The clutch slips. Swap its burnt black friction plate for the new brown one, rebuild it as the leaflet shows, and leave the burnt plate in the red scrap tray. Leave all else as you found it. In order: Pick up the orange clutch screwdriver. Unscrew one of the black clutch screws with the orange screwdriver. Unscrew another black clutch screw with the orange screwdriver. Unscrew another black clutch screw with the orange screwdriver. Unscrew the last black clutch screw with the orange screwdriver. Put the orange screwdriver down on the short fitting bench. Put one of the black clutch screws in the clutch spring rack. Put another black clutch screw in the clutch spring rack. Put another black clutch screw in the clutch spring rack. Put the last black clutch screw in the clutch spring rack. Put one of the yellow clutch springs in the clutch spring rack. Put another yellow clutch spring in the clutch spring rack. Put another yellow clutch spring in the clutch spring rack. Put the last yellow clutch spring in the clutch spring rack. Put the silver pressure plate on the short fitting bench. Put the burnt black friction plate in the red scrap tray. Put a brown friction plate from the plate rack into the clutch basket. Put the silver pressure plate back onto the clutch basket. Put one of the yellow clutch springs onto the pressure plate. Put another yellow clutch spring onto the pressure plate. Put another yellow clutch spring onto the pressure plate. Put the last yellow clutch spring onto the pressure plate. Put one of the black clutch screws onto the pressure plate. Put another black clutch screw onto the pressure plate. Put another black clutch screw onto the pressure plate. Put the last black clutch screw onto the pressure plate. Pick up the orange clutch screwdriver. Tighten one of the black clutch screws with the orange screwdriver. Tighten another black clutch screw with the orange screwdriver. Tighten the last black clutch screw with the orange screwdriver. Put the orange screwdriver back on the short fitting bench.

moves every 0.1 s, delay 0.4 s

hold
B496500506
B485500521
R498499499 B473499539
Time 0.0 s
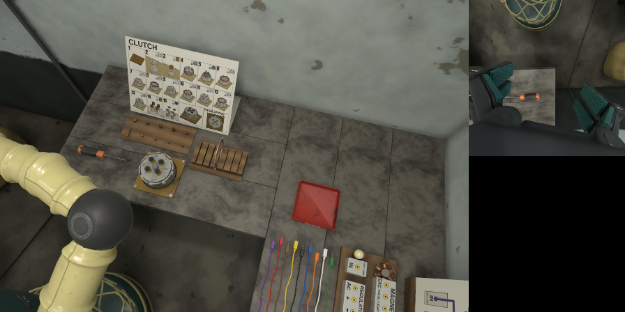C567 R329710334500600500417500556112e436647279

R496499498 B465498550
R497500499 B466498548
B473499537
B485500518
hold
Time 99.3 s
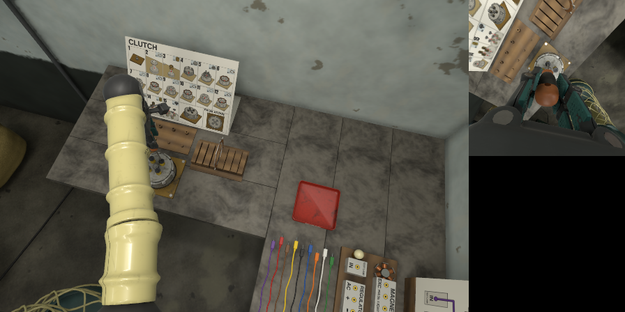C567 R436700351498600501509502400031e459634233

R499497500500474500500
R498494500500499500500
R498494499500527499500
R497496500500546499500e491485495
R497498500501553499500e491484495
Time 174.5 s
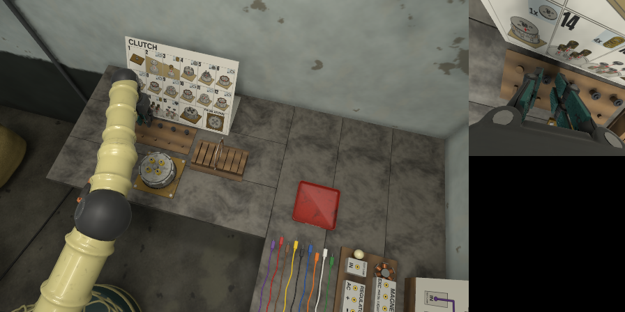C567 R412755401500600500597500478028e427667286

R519483447
R520482446
R520482446
R521486446
R521492446
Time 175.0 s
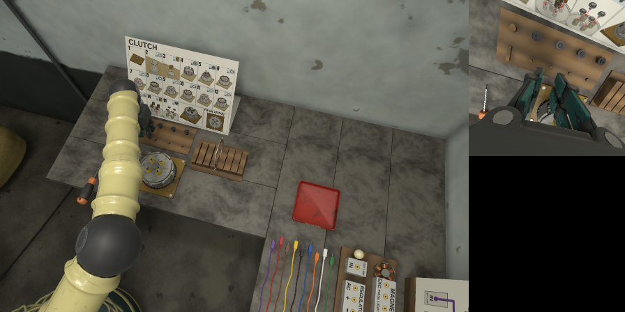C567 R420742378501600501597500478024e440649268

R517501452
R512508461e520498469
R507510478
R502508493
R499507501
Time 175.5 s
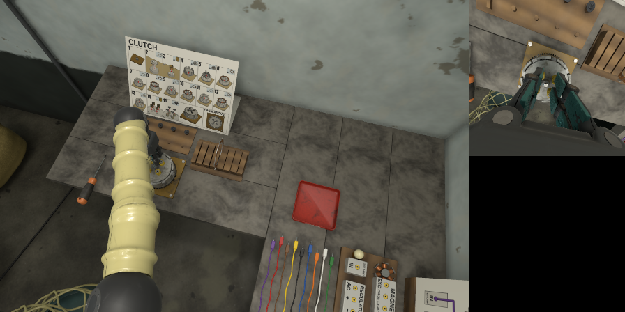C567 R431735349500600501597500478024e455637241

R499506501
R500505500
R500504500500500500476
hold
hold
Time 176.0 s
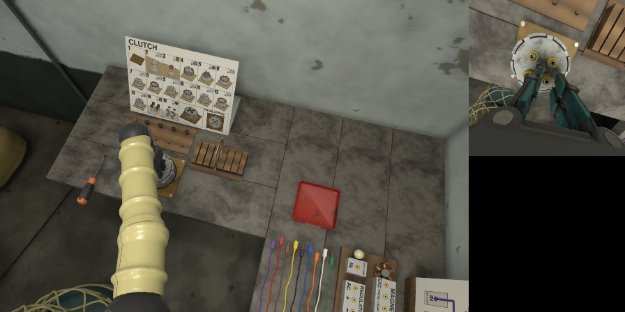C567 R433739342500600500597500478024e461637233

hold
hold
hold
R500485500
R498472503
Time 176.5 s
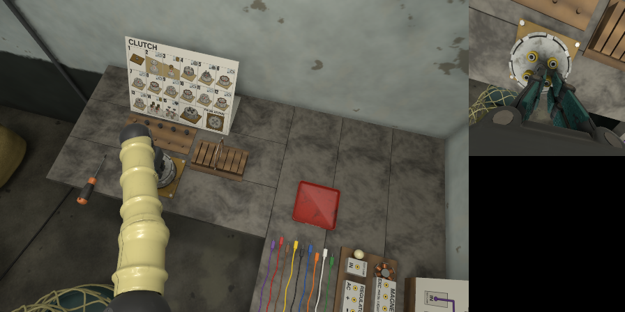C567 R433741342500600500597500478014e461637234

R490474516
R482486534
R475501546
R471511550
R470519550e474521549
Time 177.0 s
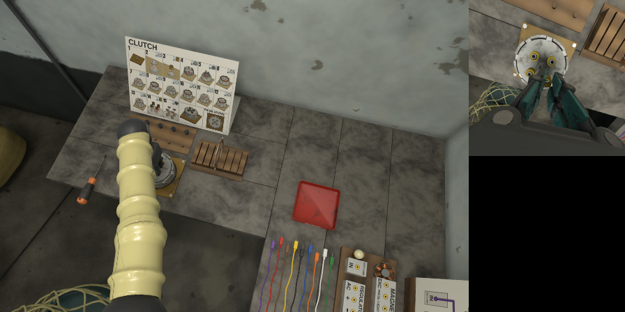C567 R433733343500600500597500478014e460635233

R471525550
R473529550
R475529547
R479531536
R486532524
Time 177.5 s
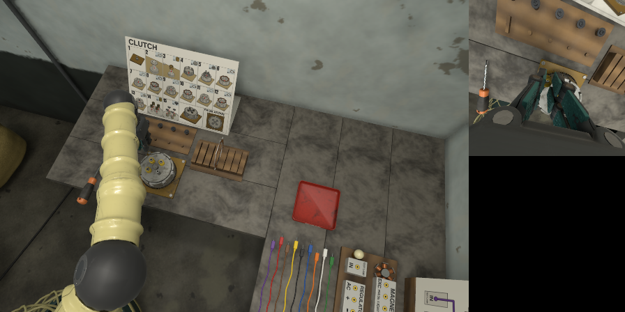C567 R419737368500600499597499478014e447640255

R494523512
R498512504
R500505500
R501504500
R501504500
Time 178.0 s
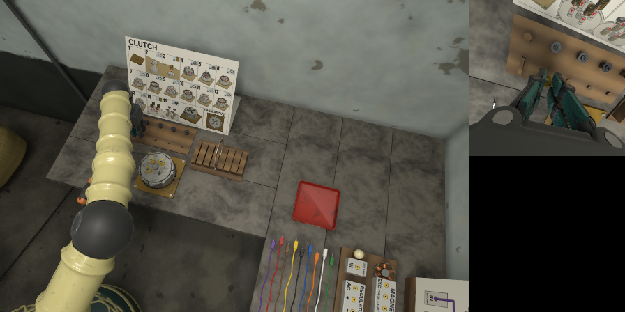C567 R408753387500600499597500478014e434655276

R500503500
R499503500
R499503500
R500503500
hold
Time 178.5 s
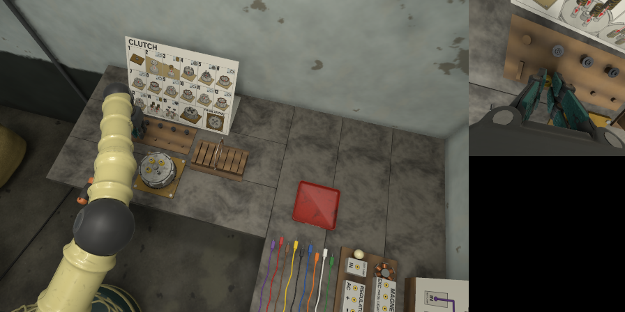C567 R408756388500600500597500478014e433657278

hold
hold
hold
R500500500500500500514
R500500500500500500510
hold
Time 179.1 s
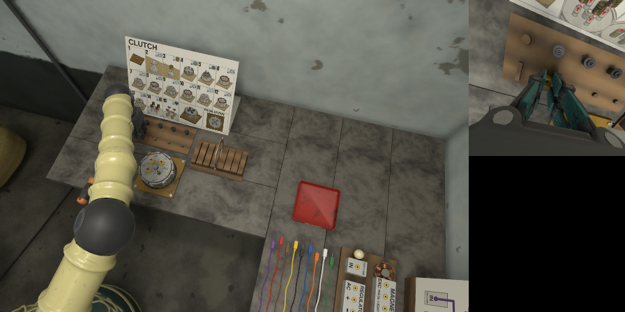C567 R408758388500600500597500478014e433658278

hold
R500500500
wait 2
R499492500
R500482498
R506471485
R512465468e521472468
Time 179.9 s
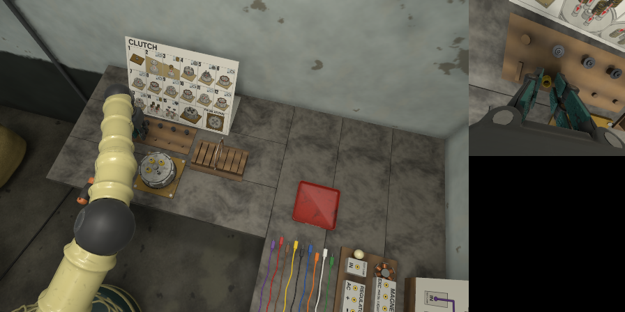C567 R408758388500600500597500478024e433658278

R516465454
R518469447
R519476441
R521483439
R520495445
